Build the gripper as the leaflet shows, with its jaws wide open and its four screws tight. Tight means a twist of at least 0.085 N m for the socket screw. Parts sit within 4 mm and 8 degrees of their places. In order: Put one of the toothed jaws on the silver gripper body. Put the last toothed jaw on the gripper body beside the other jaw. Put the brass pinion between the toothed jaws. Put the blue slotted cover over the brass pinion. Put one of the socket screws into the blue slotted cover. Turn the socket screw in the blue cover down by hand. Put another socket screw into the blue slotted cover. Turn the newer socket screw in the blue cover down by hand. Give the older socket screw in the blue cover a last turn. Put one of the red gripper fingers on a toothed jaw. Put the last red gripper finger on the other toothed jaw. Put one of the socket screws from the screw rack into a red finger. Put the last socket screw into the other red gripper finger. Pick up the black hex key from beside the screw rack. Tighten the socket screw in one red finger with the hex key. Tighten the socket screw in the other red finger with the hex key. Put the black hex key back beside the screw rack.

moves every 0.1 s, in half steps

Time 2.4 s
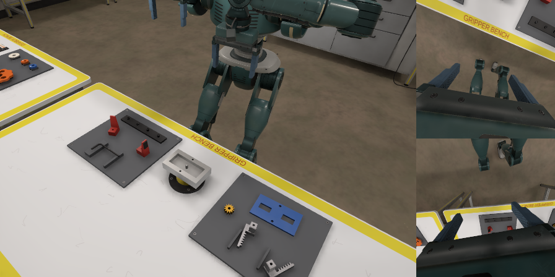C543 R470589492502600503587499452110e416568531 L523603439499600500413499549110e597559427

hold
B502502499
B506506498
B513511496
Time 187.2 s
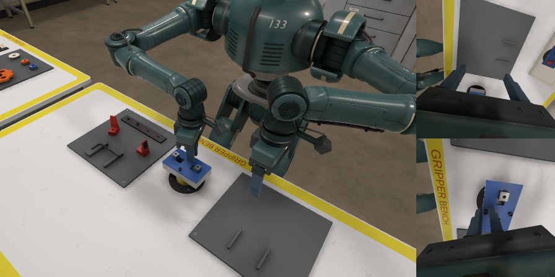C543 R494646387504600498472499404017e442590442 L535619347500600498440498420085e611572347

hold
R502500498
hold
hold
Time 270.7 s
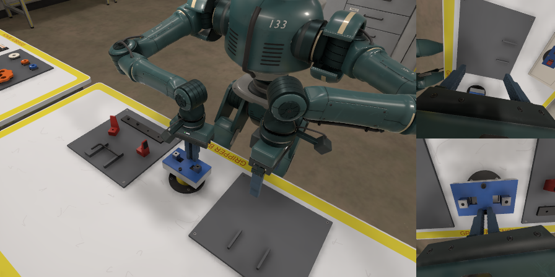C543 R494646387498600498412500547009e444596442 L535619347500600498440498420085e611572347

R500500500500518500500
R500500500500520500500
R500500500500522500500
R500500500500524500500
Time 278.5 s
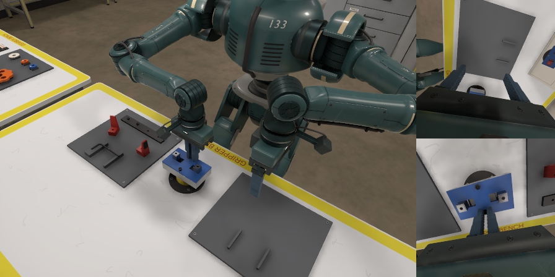C543 R494646387498600498422500562008e444597442 L535619347500600498440498420085e611572347

R500500500500510500500
R498500500500508500500
R498500500500508500500
R498500498500508500500
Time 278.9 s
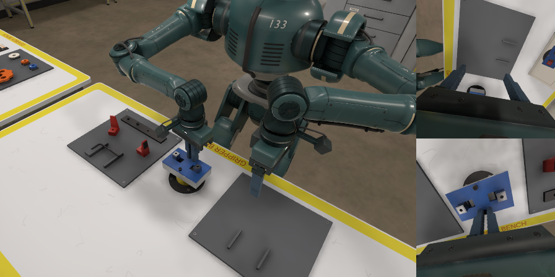C543 R494646387498600498427500568008e444598442 L535619347500600498441498420085e611572347

R500500500500508500500
R500500500500508500500
R500500500500508500500
R500500500500498500500
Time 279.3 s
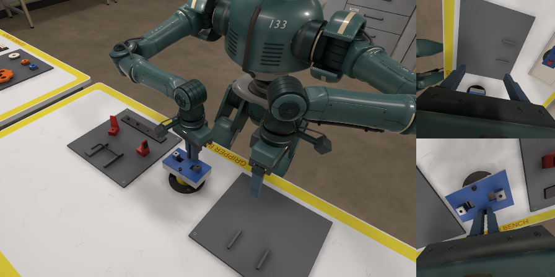C543 R494646387498600498431500573008e444598442 L535619347500600498440498420085e611572347

hold
hold
hold
hold
R500500500500500500515
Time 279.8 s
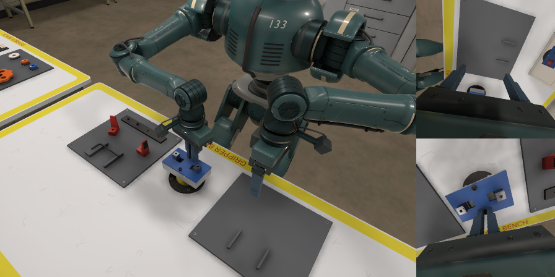C543 R494646387498600498430500571008e444598442 L535619347500600498440498420085e611572347

R500500500500500500508
hold
hold
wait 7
R500500500500492500500
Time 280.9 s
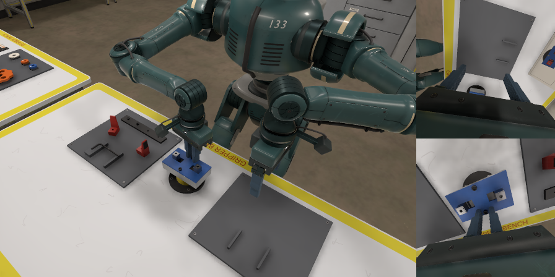C543 R494646387498600498430500571016e444598442 L535619347500600498440498420085e611572347

R500500500500470500500
R500500500500448500500
R500500500500448500500
R500500500500468500500
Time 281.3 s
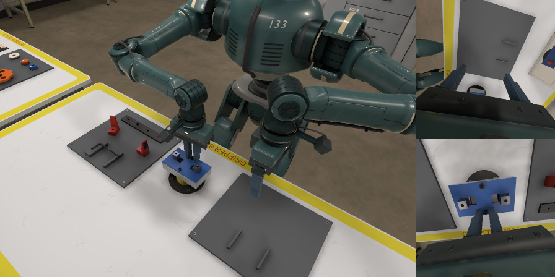C543 R494646387498600498412500547016e444596442 L535619347500600498441498420085e611572347

hold
hold
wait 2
R498500500
hold
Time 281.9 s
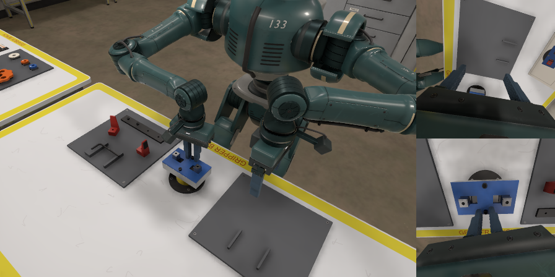C543 R494646387499600498410500543016e444596442 L535619347500600498440498420085e611572347

R500500500
hold
hold
R500500500500500500484
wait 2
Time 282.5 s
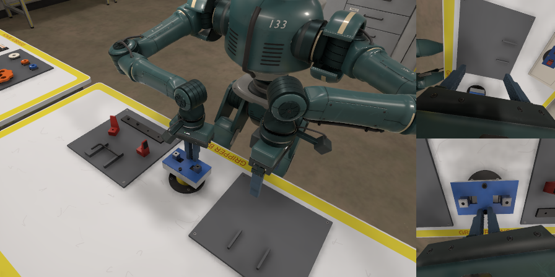C543 R494646387499600498410500543010e444596442 L535619347500600498440498420085e611572347

hold
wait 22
R500500500500502500500
R500500500500510500500
R500500500500520500500
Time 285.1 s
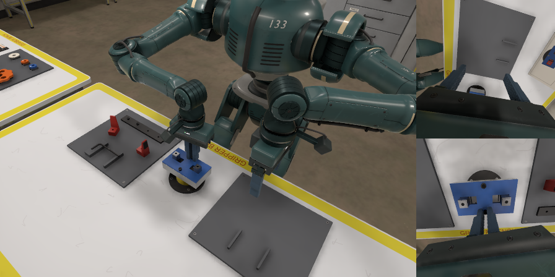C543 R494646387498600498412500547009e444596442 L535619347500600498440498420085e611572347

R500500500500522500500
R500500500500522500500
R500500500500522500500
R500500500500520500500
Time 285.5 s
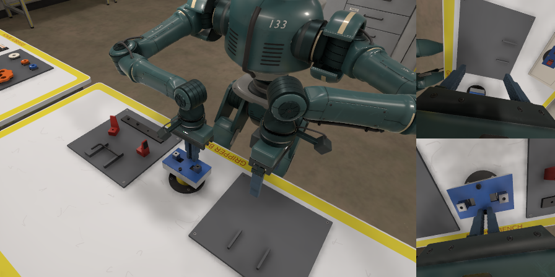C543 R494646387498600498421500561009e444597442 L535619347500600498440498420085e611572347

R500500500500514500500
R500500500500510500500
R500500500500508500500
R500500500500508500500
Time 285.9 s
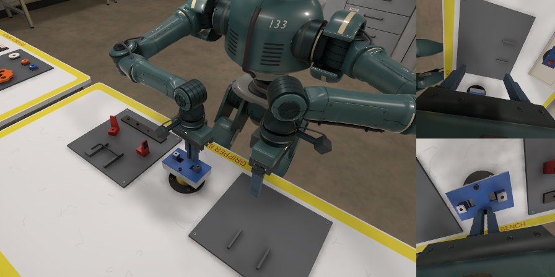C543 R494646387498600498425500566008e444597442 L535619347500600498440498420085e611572347

R500500500500508500500
R498500500500508500500
R498500500500508500500
R498500500500508500500
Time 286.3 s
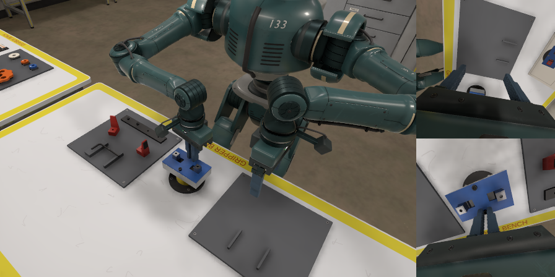C543 R494646387498600498429500571008e444598442 L535619347500600498441498420085e611572347

R500500500500508500500
R500500500500508500500
R500500500500506500500
R500500500500508500500
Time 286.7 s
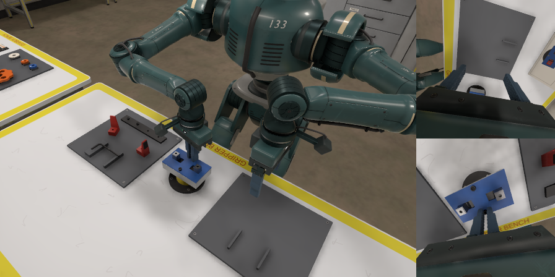C543 R494646387498600498433500574008e444598442 L535619347500600498440498420085e611572347

R500500500500508500500
R500500500500508500500
R500500500500508500500
R500500500500508500500
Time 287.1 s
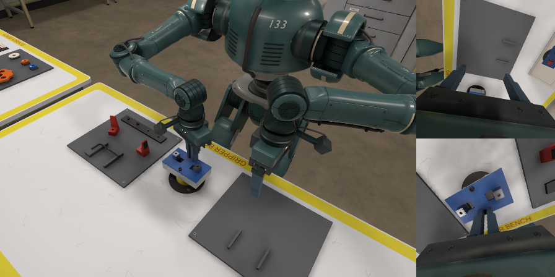C543 R494646387498600499437500578008e444598442 L535619347500600498440498420085e611572347

R500500500500508500500
R500500500500498500500
hold
hold
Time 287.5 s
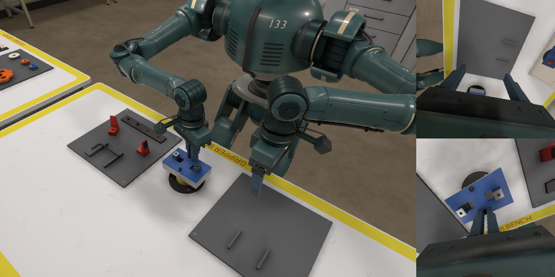C543 R494646387498600499438500578008e444598442 L535619347500600498440498420085e611572347

hold
hold
R500500500500500500514
R500500500500500500508
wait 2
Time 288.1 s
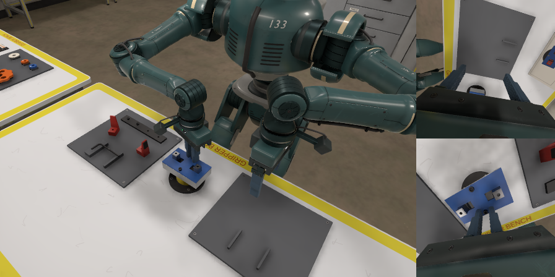C543 R494646387498600499438500578016e444598442 L535619347500600498440498420085e611572347

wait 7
R500500500500500500484
hold
hold
hold
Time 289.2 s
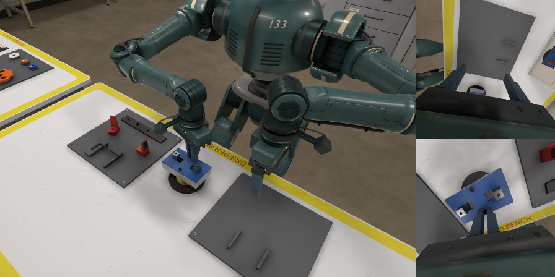C543 R494646387498600499438500578008e444598442 L535619347500600498440498420085e611572347

hold
hold
R500500500500506500500
R500500500500510500500
R500500500500514500500
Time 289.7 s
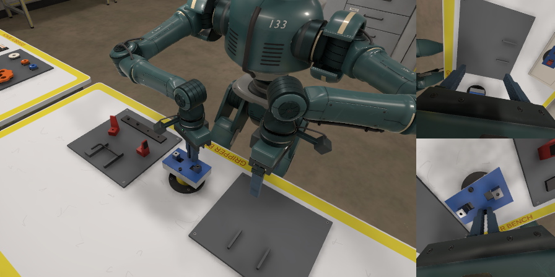C543 R494646387498600499440500580008e444598442 L535619347500600498440498420085e611572347

R500500500500514500500
R500500500500510500500
R500500500500508500500
R500500500500506500500
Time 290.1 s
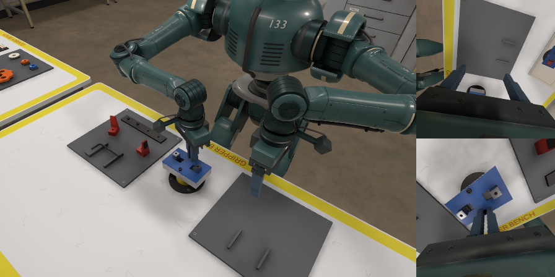C543 R494646387498600499447500585008e444599442 L535619347500600498440498420085e611572347

R500500500500506500500
R500500500500506500500
hold
R500500500500504500500
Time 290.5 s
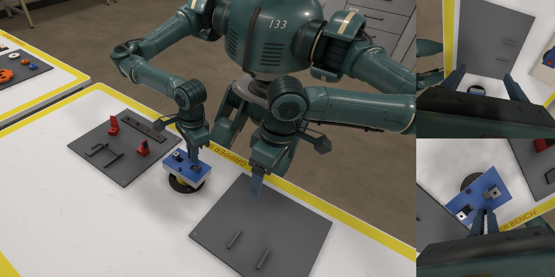C543 R494646387498600499450500586008e444599442 L535619347500600498440498420085e611572347

R500500500500506500500
R500500500500506500500
R500500500500506500500
R500500500500506500500
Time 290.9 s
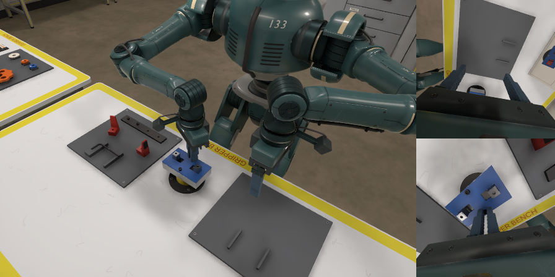C543 R494646387498600499453500588008e444599442 L535619347500600498440498420085e611572347

R500500500500506500500
R500500502500508500500
R500500502500512500500
R500500502500514500500
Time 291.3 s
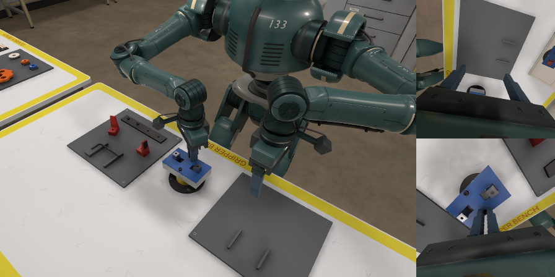C543 R494646387498600499459500591008e444599443 L535620347500600498441498420085e611572347

R500500500502514500500
R502500502502516500500
R502500502500516500500
R502500502500514500500
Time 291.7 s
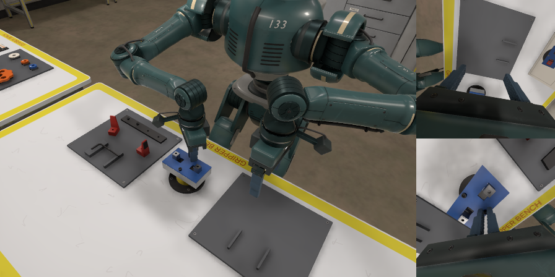C543 R494646387497600499470500595008e444600443 L535620347500600498440498420085e611572347

R502500502500514500500
R502500502500514500500
R500500502502514500500
R500500502502514500500
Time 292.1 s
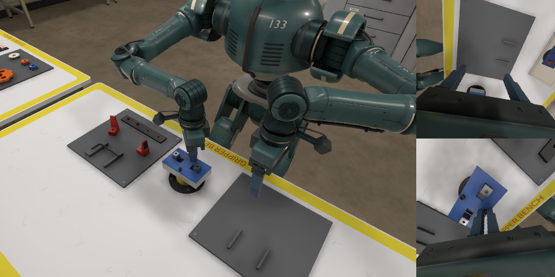C543 R495646387497600500479499598008e445600443 L535620347500600498441498420085e611572347

R500500502500516500500
R500500502500516500500
R500500500502514500500
R500500500502514500500
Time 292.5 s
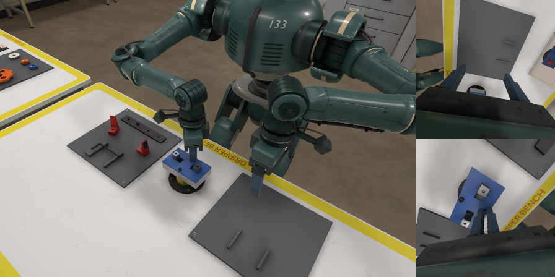C543 R495646386497600501490499599009e445601442 L535619347500600498440498420085e611572347

R500500500500514500500
hold
R498500500500504500500
hold
hold
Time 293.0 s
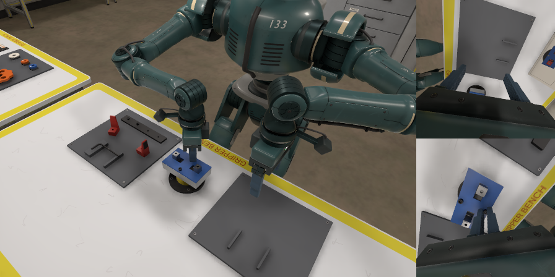C543 R495646386498600501495499600009e445601443 L535619347500600498441498420085e611572347

hold
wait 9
R498500500500500500515
R498500500500500500509
hold
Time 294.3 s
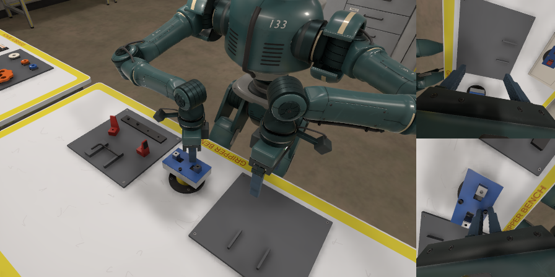C543 R494646387498600501495499600013e445601443 L535619347500600498440498420085e611572347

hold
R502500500
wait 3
R500498500500498500500
R500496500500494500500
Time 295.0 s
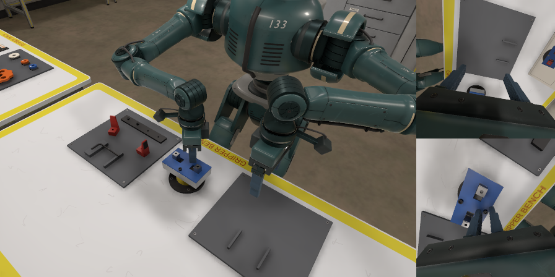C543 R494646387498600501494499600018e445601443 L535619347500600498440498420085e611572347

R498492502500488502500
R498490502498482502500
R498490500498476500500
R498490498500472500500
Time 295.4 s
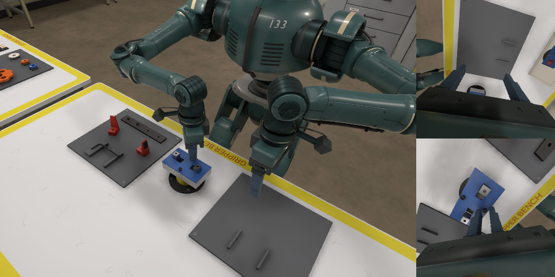C543 R494644387497600500479500598018e444599443 L535619347500600498440498420085e611572347

R497492496500468502500
R499498494500466502500
R499500496500464500500
R497500496500462500500
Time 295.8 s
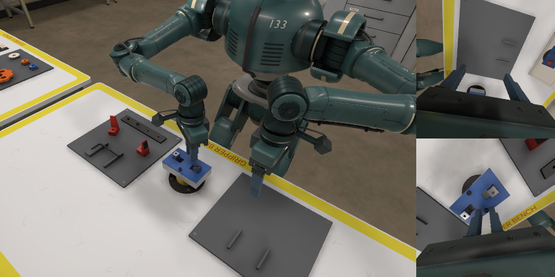C543 R494643386496600499455499589018e444598442 L535620347500600498441498420085e611572347

R495500497500462500500
R497500496500464500500
R497500496500464500500
R497500496500464500500
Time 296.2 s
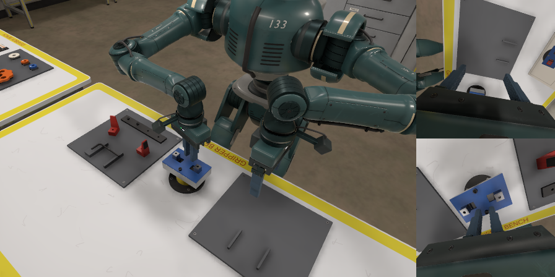C543 R493643385497600498434499575018e444596441 L535619347500600498440498420085e611572347

R499500496500464500500
R499500496500464500500
R497500496500464500500
R497500496500462500500
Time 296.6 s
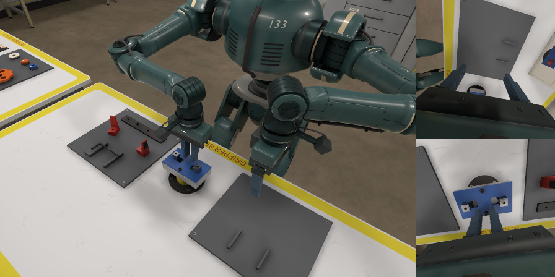C543 R493643384497600497414499552018e444595441 L535619347500600498440498420085e611572347

R497498496500462500500
R497498496500464500500
R497498496500464500500
R497500496500464500500
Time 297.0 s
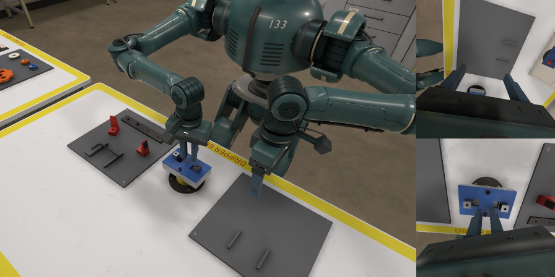C543 R492643383498600497403499526018e444594441 L535619347500600498440498420085e611572347

R495500497500464500500
R495500497500464500500
R495500497500464500500
R495500497500462500500
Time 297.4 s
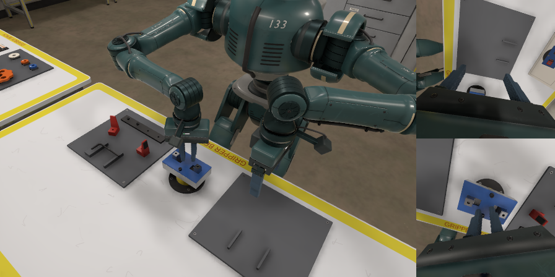C543 R491643383499600496400499499018e444593441 L535619347500600498440498420085e611572347

R497500496500462500500
R497500496500464500500
R499500496500464500500
R499500496500464500500
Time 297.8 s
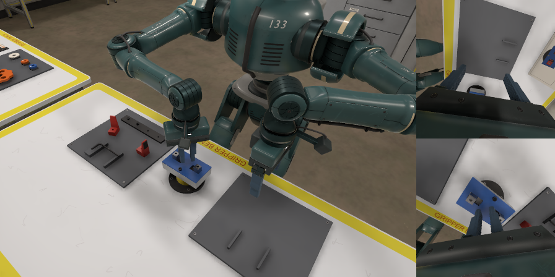C543 R491643382500600496403499475018e444592440 L535619347500600498440498420085e611572347

R499500496500462500500
R498500498500462500500
R498500498500464500500
R497500496500464500500
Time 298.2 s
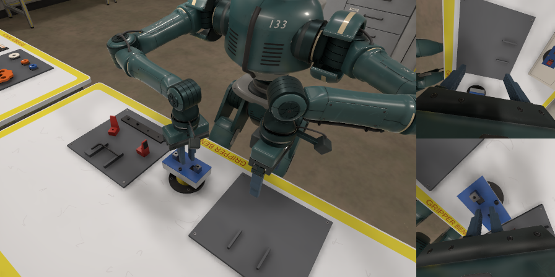C543 R490643381501600496414499449018e444591440 L535619347500600498440498420085e611572347

R497498496500464500500
R497498496500464500500
R495500495500464500500
R495500495500464500500
